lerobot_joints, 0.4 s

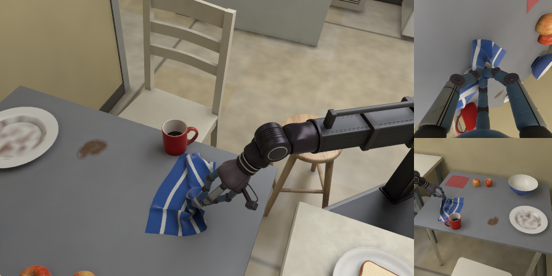R joints 11 109 109 0 -54 17, 837 -155 83, 57 -12 -81, 71 -43 56, 2, tips 0 -7 148, 9 6 147, -8 5 147. Torso joints 532. Camera 1090 312 897, -31 -60 -73, -91 41 5
{"j1.pos": 11.0, "j2.pos": 108.6, "j3.pos": 108.6, "j4.pos": -0.4, "j5.pos": -54.1, "j6.pos": 16.7, "grip.pos": 1, "thumb_x.pos": 0.0, "thumb_y.pos": -6.7, "thumb_z.pos": 147.8, "index_x.pos": 8.8, "index_y.pos": 5.5, "index_z.pos": 146.7, "middle_x.pos": -8.0, "middle_y.pos": 4.9, "middle_z.pos": 147.0, "t1.pos": 532.4}

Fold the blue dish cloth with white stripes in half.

{"j1.pos": 10.9, "j2.pos": 132.1, "j3.pos": 132.0, "j4.pos": -0.3, "j5.pos": -53.4, "j6.pos": -11.0, "grip.pos": 3, "thumb_x.pos": 0.0, "thumb_y.pos": 9.5, "thumb_z.pos": 139.1, "index_x.pos": -7.9, "index_y.pos": -4.6, "index_z.pos": 135.9, "middle_x.pos": 10.3, "middle_y.pos": -5.2, "middle_z.pos": 135.3, "t1.pos": 532.6}
